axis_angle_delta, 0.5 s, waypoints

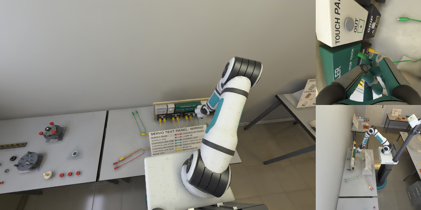R 538 -243 979, 43 -4 -90, -67 65 -35, 18, tips 0 32 87, 5 -3 143, -3 -10 124, -5 5 143, 18 6 102. Base. Camera 14 174 1875, 59 -9 -80, -14 -99 0

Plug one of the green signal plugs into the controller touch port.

position: 0.5 -0.1 0.0; rotation: 0.09 0.80 0.59 0.1; gripper: 2.3; thumb: 0.0 -0.4 1.3; index: -1.7 0.9 -1.5; middle: -1.0 -0.8 -1.8; ring: 1.0 -1.3 -1.2; little: 0.3 0.2 -1.2
base: 0.0 0.0 0.0
